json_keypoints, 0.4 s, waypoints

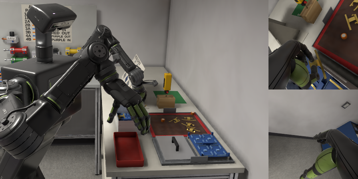R 461 -170 363, 0 0 -100, 100 0 0, 96, tips 15 -12 123, 21 106 124, 4 106 125, -13 107 122, -28 104 102. L 211 562 106, -3 -8 -100, 7 -99 8, 3, tips 18 -33 106, 18 -58 108, 7 -43 69, -10 -41 61, -22 -40 55. Base. Camera 794 -917 754, -37 87 -33, 91 41 5
{"right": {"points": [461.4, -169.4, 483.2, 403.2, -169.6, 363.3, 519.2, -169.6, 363.1], "thumb": [15.0, -12.0, 123.1], "index": [21.1, 105.6, 124.2], "middle": [4.0, 106.2, 125.3], "ring": [-12.5, 106.7, 121.6], "little": [-28.1, 104.4, 102.2]}, "left": {"points": [214.9, 571.3, 225.5, 212.0, 550.8, 106.7, 210.4, 573.2, 105.0], "thumb": [17.6, -33.0, 106.1], "index": [18.3, -57.9, 108.2], "middle": [6.7, -43.3, 68.6], "ring": [-9.7, -40.9, 60.6], "little": [-21.5, -39.9, 54.9]}, "base": [0.0, 0.0, 0.000]}

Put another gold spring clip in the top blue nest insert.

{"right": {"points": [461.2, -169.7, 483.2, 403.1, -169.8, 363.3, 519.1, -169.8, 363.2], "thumb": [14.9, -11.9, 123.1]}, "left": {"points": [145.6, 538.9, 202.9, 164.2, 553.0, 84.7, 153.7, 570.1, 86.8], "thumb": [17.6, -34.1, 105.1], "index": [18.3, -55.0, 106.9], "middle": [6.6, -43.3, 68.5], "ring": [-9.7, -41.0, 60.4], "little": [-21.1, -40.1, 55.7]}, "base": [0.0, 0.1, 0.000]}
